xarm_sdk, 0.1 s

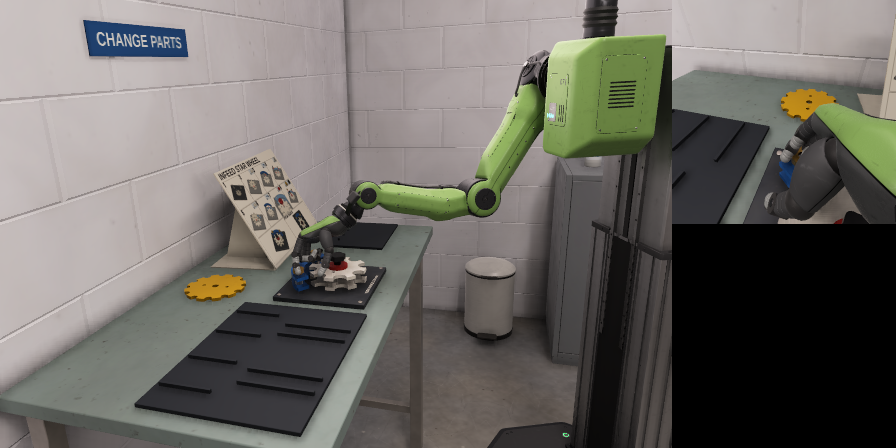R 685 -26 68, 22 50 -84, 92 -40 0, 25, tips 15 20 124, 16 75 126, 7 44 74, -10 40 66. Base. Camera 718 1095 512, -8 -95 -29, -99 10 -5
arm.set_servo_cartesian([685.0, -26.4, 68.2, 179.8, -33.3, 66.4])
arm.set_gripper_position(218)
arm.move_thumb(14.9, 19.5, 124.2)
arm.move_index(16.1, 74.6, 125.8)
arm.move_middle(6.5, 43.7, 74.0)
arm.move_ring(-9.8, 39.8, 65.6)
base.move(0.0, 0.0, 0.0)

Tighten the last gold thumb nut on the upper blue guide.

arm.set_servo_cartesian([688.7, -29.5, 67.8, 179.9, -32.8, 66.3])
arm.set_gripper_position(242)
arm.move_thumb(15.0, 19.6, 124.2)
arm.move_index(14.7, 79.9, 125.4)
arm.move_middle(6.6, 43.8, 73.6)
arm.move_ring(-9.8, 39.8, 65.7)
